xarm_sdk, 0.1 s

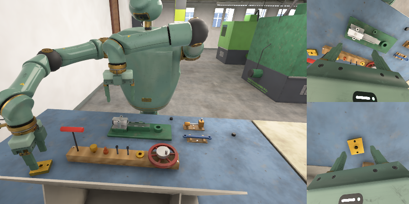R 608 -328 53, 0 0 -100, -94 -35 0, 72. L 387 -85 185, 0 0 -100, -17 99 0, 90. Base. Camera 953 88 473, -88 -5 -46, -7 100 2
right.set_servo_cartesian([607.5, -327.9, 53.5, 179.9, 0.2, -69.6])
right.set_gripper_position(557)
left.set_servo_cartesian([387.2, -85.3, 185.2, 179.8, 0.0, -170.5])
left.set_gripper_position(694)
base.move(0.0, 0.0, 0.0)

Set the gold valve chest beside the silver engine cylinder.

right.set_servo_cartesian([610.3, -327.8, 43.8, 179.9, 0.2, -70.1])
left.set_servo_cartesian([387.0, -85.4, 185.3, 179.8, 0.0, -170.5])
base.move(0.0, -0.1, 0.0)
